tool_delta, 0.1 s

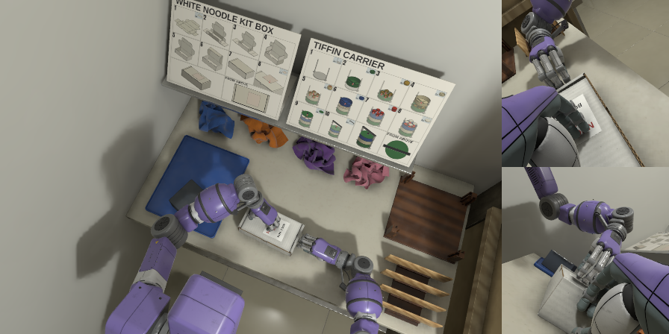R 186 1494 308, -58 74 33, -64 -67 37, 20, tips 15 29 124, 21 64 125, 4 64 125, -12 64 122. L 28 1450 391, -17 98 0, -88 -15 46, 60, tips 15 -9 124, 21 -84 126, 4 -84 125, -12 -85 121. Base. Camera 2332, 0 92 39, 100 1 0

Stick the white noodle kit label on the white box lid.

R499500501500500500501t500500500m500501501r500499500 L499496506498502499503t500500500i501500500m499495502r500499500
